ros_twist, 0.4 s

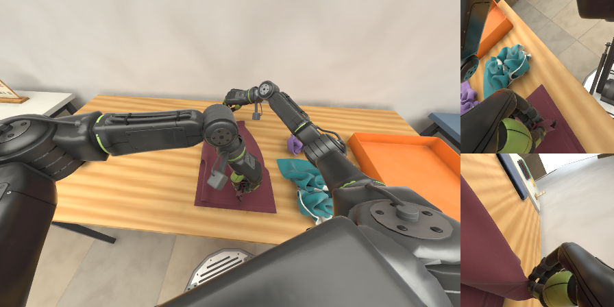R 686 -267 93, 51 5 -86, 45 84 32, 0, tips 18 44 124, 21 58 127, 4 52 125, -12 47 122, -27 49 109. L 281 -133 121, 14 24 -96, 45 85 27, 0, tips 18 -47 121, 21 -61 126, 3 -57 125, -12 -52 122, -27 -54 110. Base. Head -22 50. Camera 95 -31 529, 59 -24 -77, -38 -93 0

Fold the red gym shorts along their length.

right_twist: {linear: {x: -0.014, y: -0.027, z: -0.032}, angular: {x: 0.06, y: -0.05, z: 0.00}}
right_gripper: {position: 0.000}
right_thumb: {thumb_x: 0.000, thumb_y: 0.000, thumb_z: 0.000}
right_index: {index_x: 0.000, index_y: 0.000, index_z: 0.000}
right_middle: {middle_x: 0.000, middle_y: 0.000, middle_z: 0.000}
right_ring: {ring_x: 0.000, ring_y: 0.000, ring_z: 0.000}
right_little: {little_x: 0.000, little_y: 0.000, little_z: 0.000}
left_twist: {linear: {x: -0.037, y: -0.069, z: -0.062}, angular: {x: 0.05, y: -0.01, z: 0.00}}
left_gripper: {position: 0.000}
left_thumb: {thumb_x: 0.000, thumb_y: 0.000, thumb_z: 0.000}
left_index: {index_x: 0.000, index_y: 0.003, index_z: -0.001}
left_middle: {middle_x: 0.000, middle_y: 0.003, middle_z: 0.000}
left_ring: {ring_x: 0.000, ring_y: 0.000, ring_z: 0.000}
left_little: {little_x: 0.000, little_y: 0.002, little_z: 0.000}
cmd_vel: {linear: {x: 0.000, y: 0.000}, angular: {z: 0.000}}
head: {pan: 0.00, tilt: 0.00}
